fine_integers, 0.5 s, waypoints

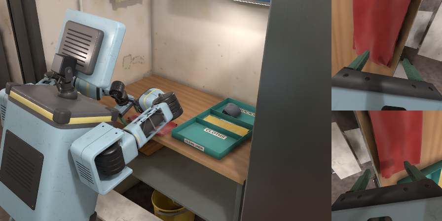R 589 44 27, 39 3 -92, 92 0 39, 93. L 596 233 27, 40 -3 -92, -92 0 -40, 93. Base. Camera -540 -1016 969, 66 58 -47, 66 -75 0
58923,4444,2664,20027,20180,4436,9315,59562,23266,2696,-20031,20136,-4452,9295,0,0,0

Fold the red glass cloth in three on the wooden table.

58957,4440,498,20060,20216,4407,9315,59588,23215,479,-20079,20213,-4368,9695,3,-3,-1
